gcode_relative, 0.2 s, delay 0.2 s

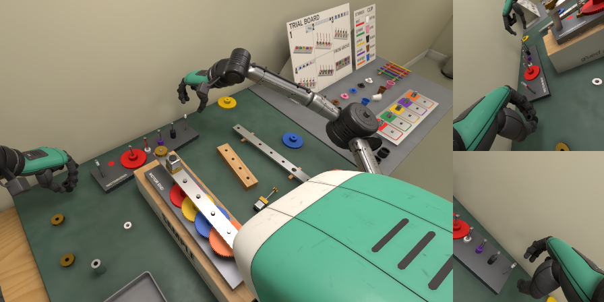R 721 -144 131, 16 4 -99, 95 26 16, 42, tips 15 18 125, 24 75 125, 6 75 125, -10 40 66, -22 39 59. L 692 245 69, 0 0 -100, -38 92 0, 9, tips 15 -33 124, 24 -55 126, 6 -57 125, -10 -43 56, -22 -41 51. Base. Camera 201 189 621, 48 -46 -75, -62 -78 8

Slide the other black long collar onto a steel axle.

T1 G91 G1 X6.7 Y-33.3 Z-8.2 A0.7 B-2.6 C-2.2 S41.2
T2 G91 G1 X0.0 Y0.0 Z0.0 A0.0 B0.0 C0.0 S0.0
